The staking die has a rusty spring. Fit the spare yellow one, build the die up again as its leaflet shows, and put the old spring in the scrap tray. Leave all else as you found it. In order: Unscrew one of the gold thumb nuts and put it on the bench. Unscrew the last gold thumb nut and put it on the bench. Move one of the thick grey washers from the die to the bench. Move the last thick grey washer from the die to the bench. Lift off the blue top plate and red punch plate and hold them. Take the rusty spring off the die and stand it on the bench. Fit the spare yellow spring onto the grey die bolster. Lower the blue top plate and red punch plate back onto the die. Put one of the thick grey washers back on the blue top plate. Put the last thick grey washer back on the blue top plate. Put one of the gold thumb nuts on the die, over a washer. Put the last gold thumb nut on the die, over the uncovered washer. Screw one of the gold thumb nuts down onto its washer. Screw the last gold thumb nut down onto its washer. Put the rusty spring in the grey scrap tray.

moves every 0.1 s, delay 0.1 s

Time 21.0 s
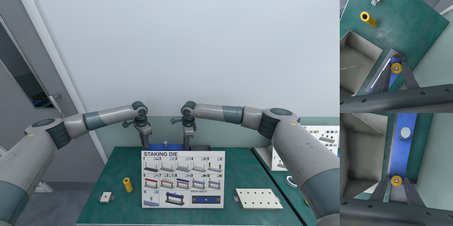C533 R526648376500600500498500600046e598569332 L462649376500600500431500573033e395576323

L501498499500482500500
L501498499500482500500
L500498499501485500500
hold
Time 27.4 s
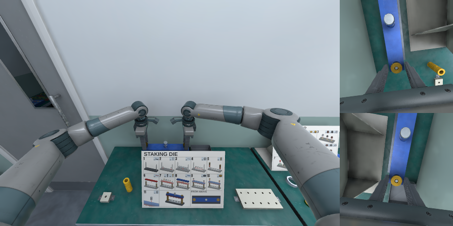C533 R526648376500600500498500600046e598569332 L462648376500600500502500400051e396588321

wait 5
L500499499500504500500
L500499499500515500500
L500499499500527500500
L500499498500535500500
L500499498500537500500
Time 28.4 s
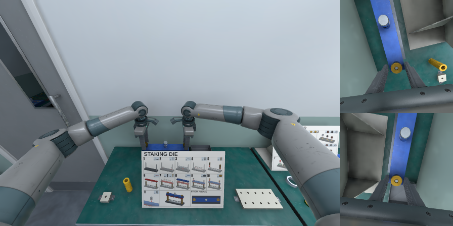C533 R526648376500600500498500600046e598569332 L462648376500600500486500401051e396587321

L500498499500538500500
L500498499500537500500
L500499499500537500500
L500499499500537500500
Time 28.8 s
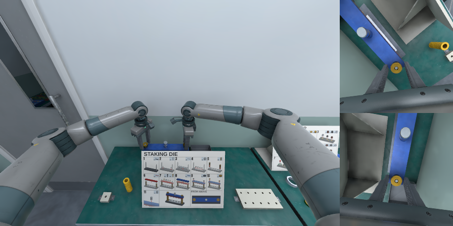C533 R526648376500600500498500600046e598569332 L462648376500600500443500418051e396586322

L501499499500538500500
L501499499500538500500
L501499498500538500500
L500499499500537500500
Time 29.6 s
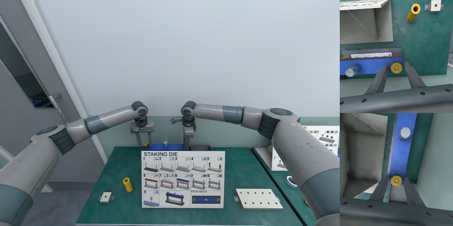C533 R526648376500600500498500600046e598569332 L462648376500600500400500496051e395584322

L499499499500537500500
L500499499500537500500
L500499499500537500500
L500499499500538501500
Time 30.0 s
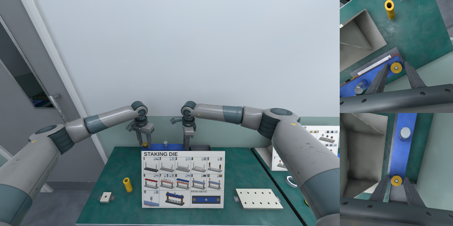C533 R526648376500600500498500600046e598569332 L462648376500600500411500547051e395582322

L500499499500538501500
L501499499500538500500
L501499499500537500500
L500499499500537500500
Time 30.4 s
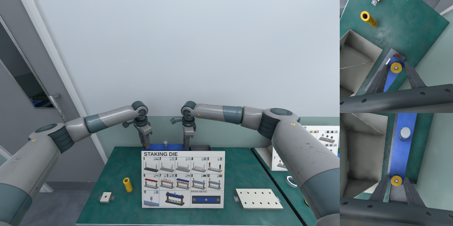C533 R526648376500600500498500600046e598569332 L462648376500600500442500582051e395581322

L500499499500537500500
L500499499500537500500
L500499498500534500500
L500499498501522500500
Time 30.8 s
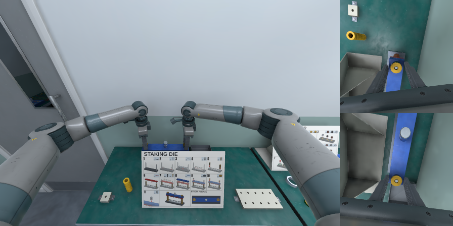C533 R526648376500600500498500600046e598569332 L462648376500600500479500598051e395580323

hold
L500499499500503500500
hold
L500499499
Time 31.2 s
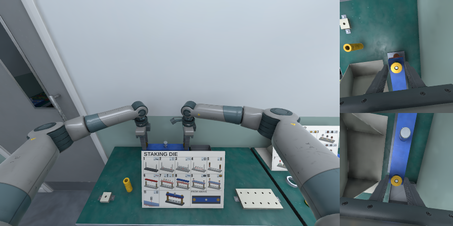C533 R526648376500600500498500600046e598569332 L462648376500600500499500600051e395580323

hold
hold
L500499498500500500496
hold
L500499499500500500496
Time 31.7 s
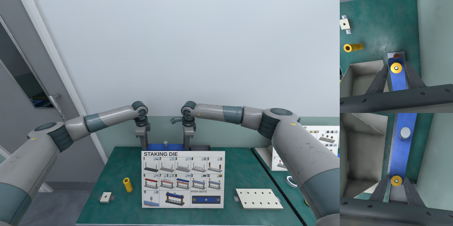C533 R526648376500600500498500600046e598569332 L462648376500600500499500600047e395580322

hold
L500499499500500500496
hold
L500499499501500500496
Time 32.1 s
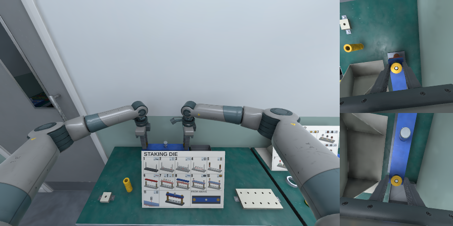C533 R526648376500600500498500600046e598569332 L462648376500600500499500600039e395580323

hold
L500499499500500500496
hold
L500499499500499500496
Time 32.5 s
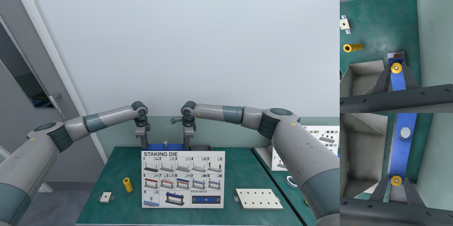C533 R526648376500600500498500600046e598569332 L462648376500600500499500600034e395580322

hold
hold
hold
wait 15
L500499499500496500500
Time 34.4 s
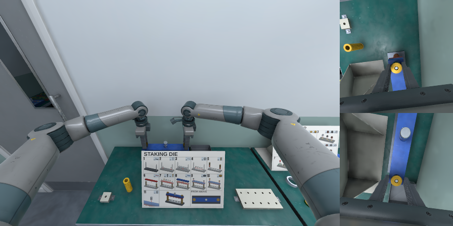C533 R526648376500600500498500600046e598569332 L462648376500600500498500600033e395580322

L500499499500481500500
L500499499500465500500
L500499499500455500500
L500499499500452500500
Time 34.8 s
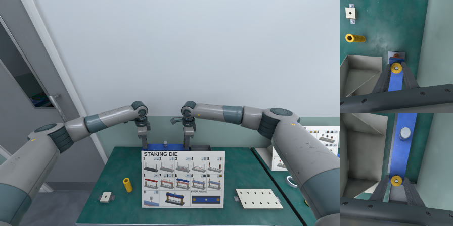C533 R526648376500600500498500600046e598569332 L462648376500600500464500593033e395582322

L500499499500452500500
L500499499500452500500
L500499499500452500500
L500498499500451500500
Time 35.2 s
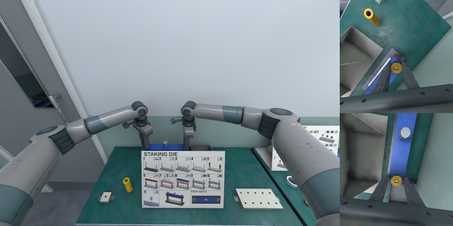C533 R526648376500600500498500600046e598569332 L462648376500600500418500557033e396584322

L500498499500451500500
L500498499500451500500
L500498499500452500500
L500498499500452500500
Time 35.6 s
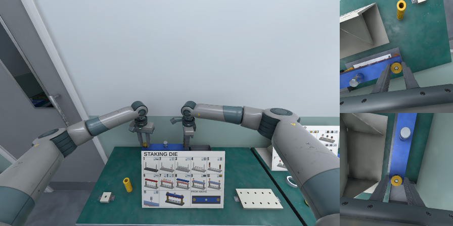C533 R526648376500600500498500600046e598569332 L462648376500600500400500508033e396587321

L500498499501452500500
L500498499501451500500
L500498499500451500500
L500498499500452500500
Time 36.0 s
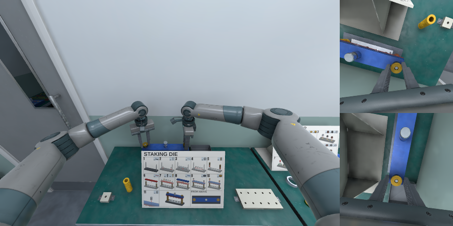C533 R526648376500600500498500600046e598569332 L462648375500600500417500444033e397591321

L500499499500452500500
L500499499501452500500
L500499499501451500500
L500499499501451500500
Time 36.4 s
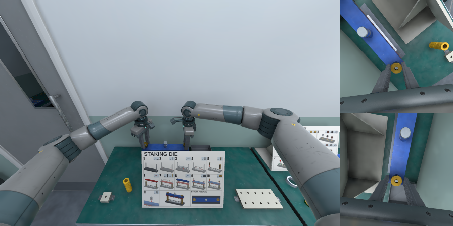C533 R526648376500600500498500600046e598569332 L462648376500600500462500407033e399595320

L500499499500456500500
L500499499500472500500
L500499499500487500500
hold
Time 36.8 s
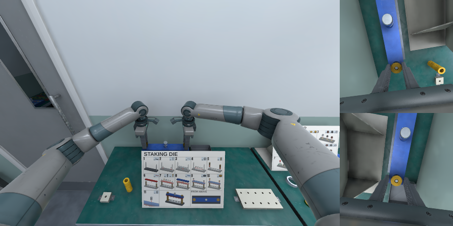C533 R526648376500600500498500600046e598569332 L462648376500600500500500400033e400597320

hold
hold
hold
hold
L500498499
hold
hold
L500497499
hold
L500499499
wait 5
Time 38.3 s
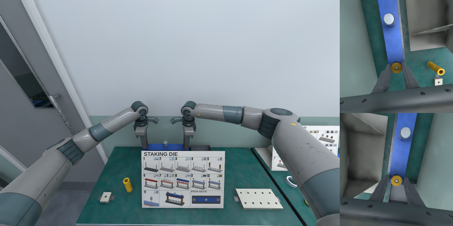C533 R526648376500600500498500600046e598569332 L462648376500600500502500400033e400598320

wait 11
L500499499500500500518
hold
hold
hold
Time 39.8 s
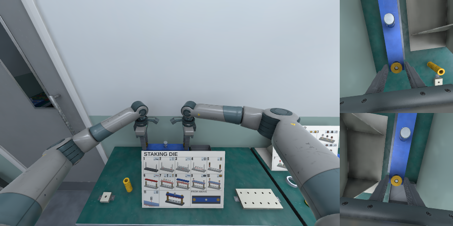C533 R526648376500600500498500600046e598569332 L462648376500600500502500400051e400598320

hold
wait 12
L500499499500507500500
L500499499500519500500
L500499499500530500500
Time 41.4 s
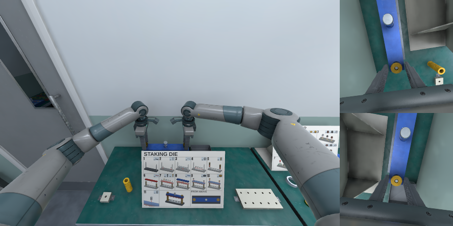C533 R526648376500600500498500600046e598569332 L462648376500600500493500400051e400597320

L500499499500536500500
L500498499500537500500
L500499498500537500500
L500499498500537500500
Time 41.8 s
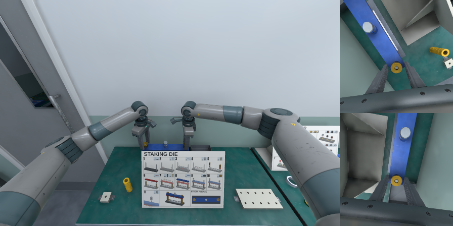C533 R526648376500600500498500600046e598569332 L462648376499600500456500410051e399595320

L500499499500538500500
L500498499500538500500
L500499499500538500500
L500499499500537500500
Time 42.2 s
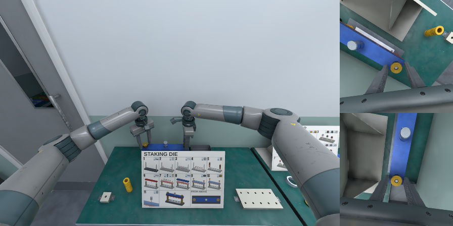C533 R526648376500600500498500600046e598569332 L462648376499600500420500440051e398593320

L500499499500537500500
L500499499500537500500
L500499499500538500500
L500499499500538500500
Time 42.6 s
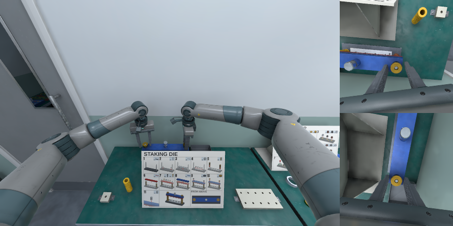C533 R526648376500600500498500600046e598569332 L462648376500600500402500482051e397591321

L500499499500537500500
L501499499500537500500
L501499498500537500500
L500499498500538500500
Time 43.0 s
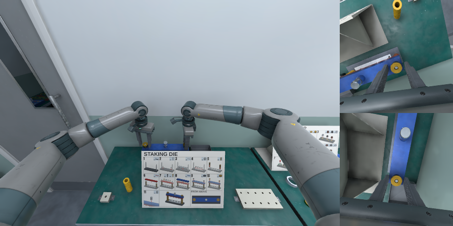C533 R526648376500600500498500600046e598569332 L462648376500600500406500534051e397589321

L500498499500538500500
L500498499501537500500
L500498499500537500500
L500499499500537500500
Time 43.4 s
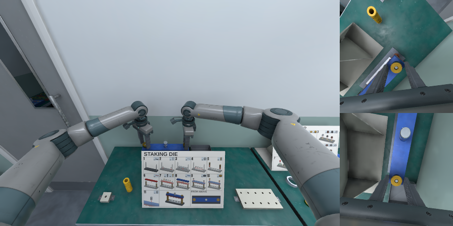C533 R526648376500600500498500600046e598569332 L462648376500600501431500572051e396587321

L500499499500538500500
L500499499500538500500
L501499499500538500500
L501499499500537500500
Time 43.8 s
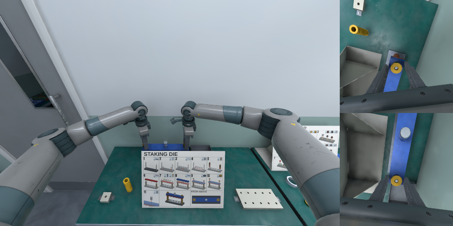C533 R526648376500600500498500600046e598569332 L462648376500600500466500594051e396586321

L501499499501530500500
L500499499501518500500
hold
hold
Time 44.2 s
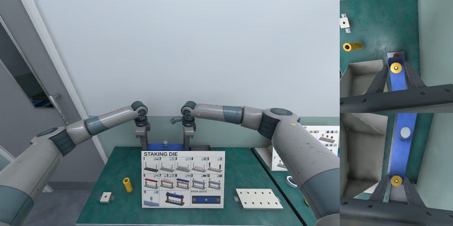C533 R526648376500600500498500600046e598569332 L462648376500600501498499600051e395585321

hold
hold
L500499498
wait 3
L501499499500500500496
hold
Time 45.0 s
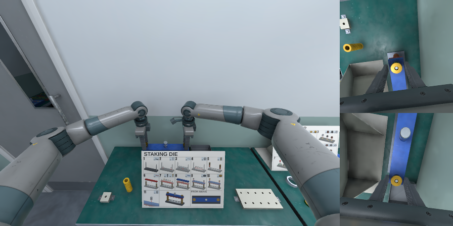C533 R526648376500600500498500600046e598569332 L462648376500600501498499600050e395585321

L501499499500500500496
hold
L500499499500500500496
hold
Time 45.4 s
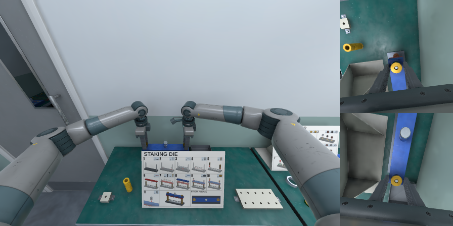C533 R526648376500600500498500600046e598569332 L462648376500600501498499600039e396585321

L500499499500500500496
hold
L500498498500500500496
hold
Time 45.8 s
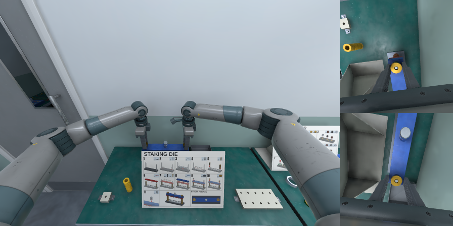C533 R526648376500600500498500600046e598569332 L462648376500600500498500600034e396585322

L500498499500500500496
hold
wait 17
L500498499500491500500
L500498499500475500500
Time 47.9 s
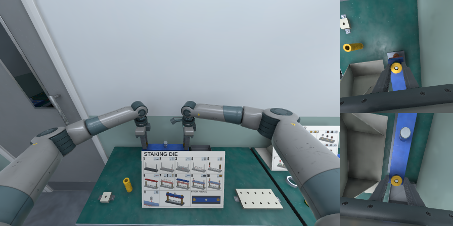C533 R526648376500600500498500600046e598569332 L462648376500600500498500600033e395585321

L500498499500461500500
L500498499500454500500
L500498499500452500500
L500498498500452500500
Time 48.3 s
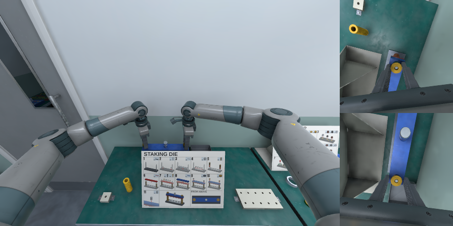C533 R526648376500600500498500600046e598569332 L462648376500600501447500585033e396588321

L500498498500452500500
L500498498500452500500
L500498499500452500500
L500498499500451500500
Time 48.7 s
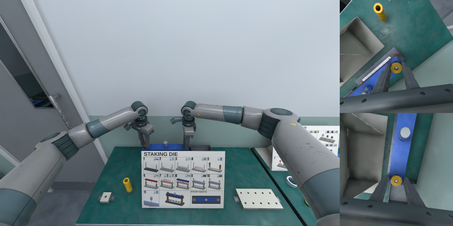C533 R528646378500600500499500600046e600567333 L464646378500600501409500542033e399589324

L500498499500451500500
L500498499500451500500
L500498499500452500500
L500498499500452500500
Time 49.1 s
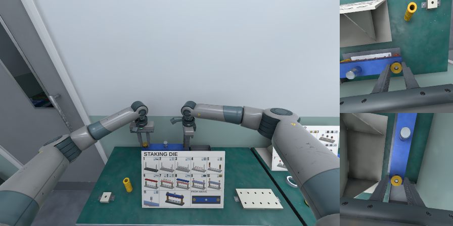C533 R526648376500600500498500600046e598569332 L462648376500600500402500482033e399595320

L500498499500452500500
L500498499501451500500
L500498499501451500500
L500498499501452500500
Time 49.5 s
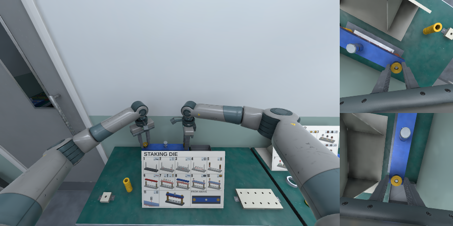C533 R526648376500600500498500600046e598569332 L462648376499600500424500435033e400598319

L500498499500452500500
L500498499500452500500
L500498498500451500500
L500498498500460500500
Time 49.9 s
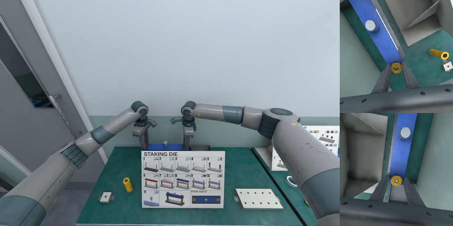C533 R526648376500600500498500600046e598569332 L462648376499600500481500402033e403604318

L500498498501476500500
hold
hold
L500499498500500500500
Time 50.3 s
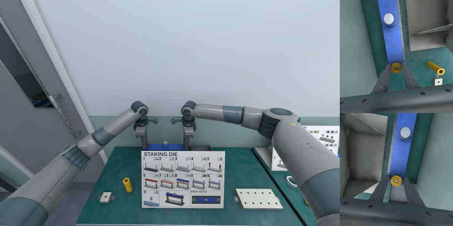C533 R526648376500600500498500600046e598569331 L462648375499600500502500400033e404605318

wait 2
L500499499500500500500
L500498499
Le499494503
L500497499
L500499499e503500501
hold
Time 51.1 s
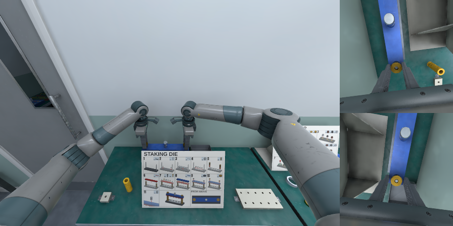C533 R526648376500600500498500600046e598569332 L462648376499600500502500400033e404604318

hold
hold
hold
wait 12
L500499499500500500518
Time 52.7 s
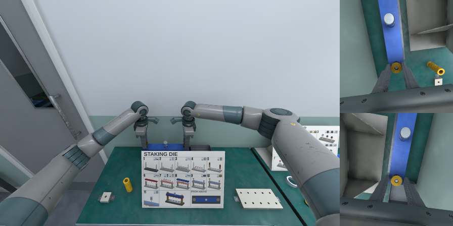C533 R526648376500600500498500600046e598569332 L462648376499600500502500400033e404605318

hold
hold
hold
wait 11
Le499496502
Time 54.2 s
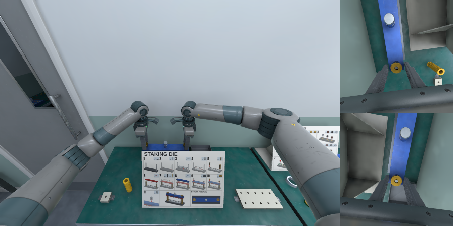C533 R526648376500600500498500600046e598569332 L462648376499600500502500400051e404605318

hold
Le498493502
hold
Le498493502
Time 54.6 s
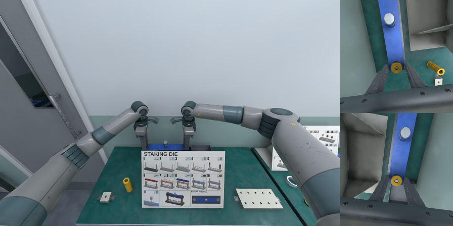C533 R526648376500600500498500600046e598569332 L462648376499600500502500400051e404604318

hold
hold
L500498499
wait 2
L500499499500502500500
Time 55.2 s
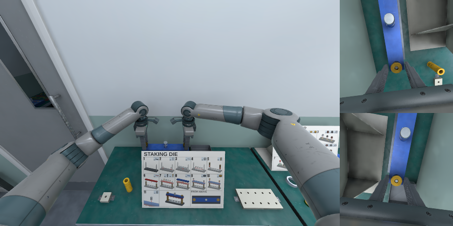C533 R526648376500600500498500600046e598569332 L462648376499600500502500400051e403602319

L500499499500513500500
L500499499500525500500
L500499498500534500500
L500499498500537500500
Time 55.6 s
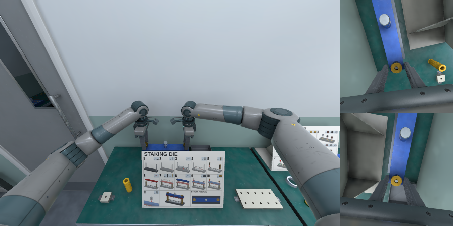C533 R526648376500600500498500600046e598569332 L462648376499600500483500401051e402601319

L500499498500537500500
L501499499500537500500
L501498499500537500500
L500499499500538500500
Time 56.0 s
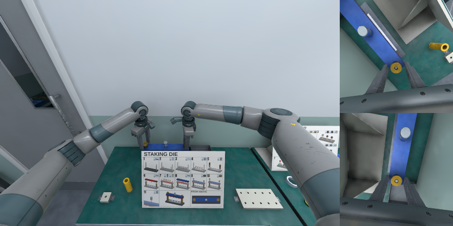C533 R526648376500600500498500600046e598569332 L462648376499600500446500416051e401599319

L500499499500538500500
L500499499500538500500
L500499499500537500500
L500498499500537500500
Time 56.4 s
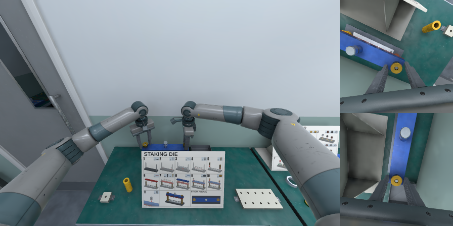C533 R526648376500600500498500600046e598569332 L462648376499600501414500450051e399597320

L501499499500537500500
L501499499500538500500
L500499499500538500500
L500499499500537500500
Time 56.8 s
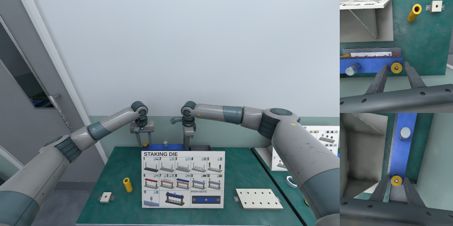C533 R526648376500600500498500600046e598569332 L462648376500600501400500494051e398594320

L500499499500537500500
L500499499500537500500
L500499499500538500500
L500498499500538500500
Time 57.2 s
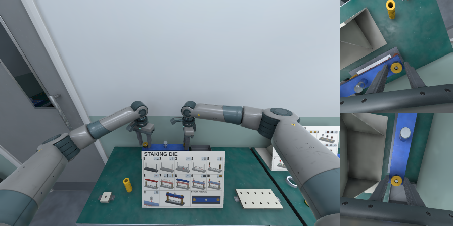C533 R526648376500600500498500600046e598569332 L462648376500600501408500539051e398592320

L500498499500537500500
L500499499500537500500
L500499499500537500500
L500499499500538500500
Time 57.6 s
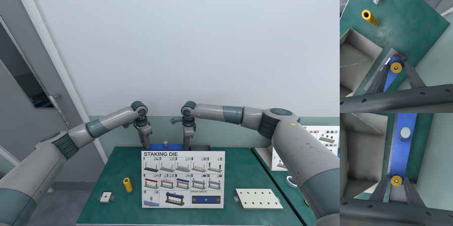C533 R526648376500600500498500600046e598569332 L462648376500600500440500580051e397590321

L500499498501538500500
L500499498501537500500
L500499498500535500500
L501499499500524500500
